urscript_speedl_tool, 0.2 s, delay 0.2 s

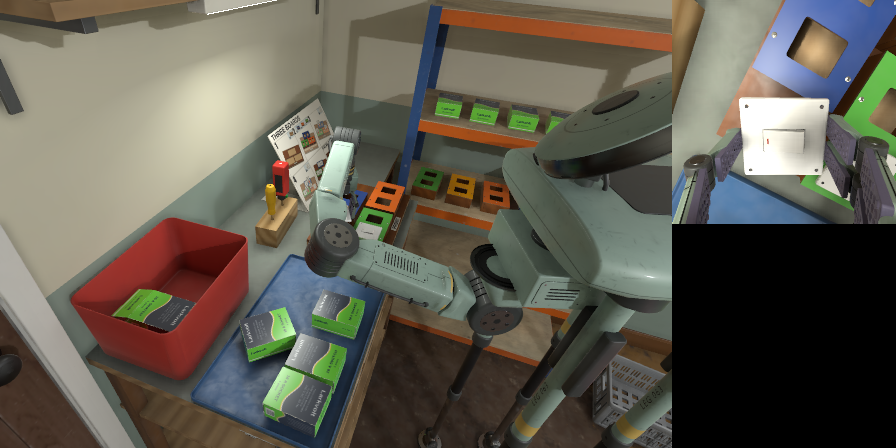R 46 668 952, -3 100 9, 99 1 16, 74. Base. Camera 788, 4 60 80, 100 -6 0

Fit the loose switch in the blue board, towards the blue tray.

speedl(in_tool([0.126, 0.009, 0.037, 0.04, 0.05, 0.77]), a=5)
rq_move(118)
set_base([0.000, 0.000, 0.00])
